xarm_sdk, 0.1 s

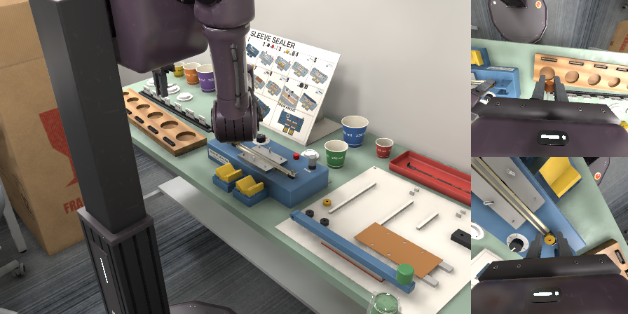R 336 71 83, 0 0 -100, -78 63 -1, 29. L 248 295 198, 0 0 -100, 5 100 0, 17. Base. Camera -479 -870 779, 56 65 -52, 73 -68 -6
right.set_servo_cartesian([336.1, 71.1, 83.0, -179.7, 0.0, -129.1])
right.set_gripper_position(224)
left.set_servo_cartesian([248.2, 295.1, 198.0, -179.7, -0.2, 176.9])
left.set_gripper_position(129)
base.move(0.0, 0.0, 0.0)

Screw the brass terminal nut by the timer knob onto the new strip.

right.set_servo_cartesian([337.1, 69.8, 82.7, -179.8, 0.0, -109.3])
left.set_servo_cartesian([248.5, 295.0, 198.0, -179.7, -0.2, 176.9])
left.set_gripper_position(0)
